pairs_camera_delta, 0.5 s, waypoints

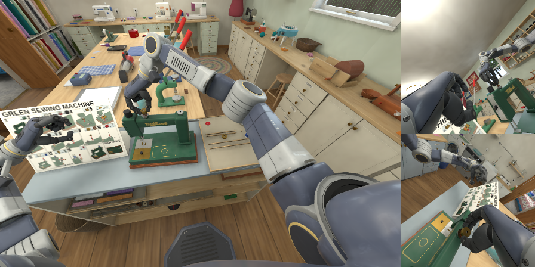R -232 -94 537, 0 64 77, -97 20 -17, 18, tips 14 28 124, 24 60 125, 6 61 126, -10 40 59, -21 40 54. L -451 -21 475, 68 -20 70, -29 81 51, 12, tips 17 -28 106, 17 -66 108, 6 -43 74, -10 -40 66, -21 -39 59. Base. Head -11 50. Camera 624, 0 -64 -77

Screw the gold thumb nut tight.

R: position x=+0 y=+0 z=+0 rotation rx=+0.0 ry=+13.3 rz=+16.1 grip=-15 thumb thumb_x=+3 thumb_y=+21 thumb_z=-6 index index_x=-2 index_y=-9 index_z=-3 middle middle_x=-1 middle_y=-12 middle_z=-5 ring ring_x=+0 ring_y=+1 ring_z=-3 little little_x=+0 little_y=+1 little_z=-3 | L: position x=+0 y=+0 z=+0 rotation rx=+0.0 ry=+0.0 rz=+0.0 thumb thumb_x=+0 thumb_y=+0 thumb_z=+0 index index_x=+0 index_y=+0 index_z=+0 middle middle_x=+0 middle_y=-1 middle_z=-1 ring ring_x=+0 ring_y=+0 ring_z=+0 little little_x=+0 little_y=+0 little_z=-1 | base forward=+0 left=+0 turn_left=+0.0
